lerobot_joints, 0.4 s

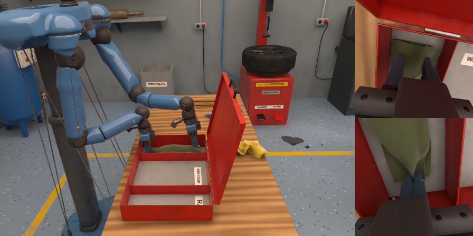R joints -30 -13 116 -1 -101 30, 328 -77 28, 5 0 -100, 0 -100 0, 4. L joints -32 31 67 -5 -89 32, 576 -72 71, 17 -1 -98, 0 -100 1, 34. Torso joints 762. Base. Camera 547 -1281 834, -4 89 -45, 100 3 -4
{"right_j1.pos": -30.3, "right_j2.pos": -12.8, "right_j3.pos": 116.1, "right_j4.pos": -1.4, "right_j5.pos": -100.6, "right_j6.pos": 30.0, "right_grip.pos": 5, "left_j1.pos": -32.0, "left_j2.pos": 31.1, "left_j3.pos": 66.9, "left_j4.pos": -4.8, "left_j5.pos": -89.2, "left_j6.pos": 31.5, "left_grip.pos": 36, "t1.pos": 761.6, "forward.pos": 0.0, "left.pos": 0.0, "turn_left.pos": 0.0}

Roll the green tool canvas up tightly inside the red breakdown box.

{"right_j1.pos": -30.3, "right_j2.pos": -12.8, "right_j3.pos": 116.1, "right_j4.pos": -1.4, "right_j5.pos": -100.6, "right_j6.pos": 30.0, "right_grip.pos": 3, "left_j1.pos": -32.1, "left_j2.pos": 31.7, "left_j3.pos": 65.3, "left_j4.pos": -4.8, "left_j5.pos": -88.6, "left_j6.pos": 31.7, "left_grip.pos": 36, "t1.pos": 761.6, "forward.pos": 0.0, "left.pos": 0.0, "turn_left.pos": 0.0}
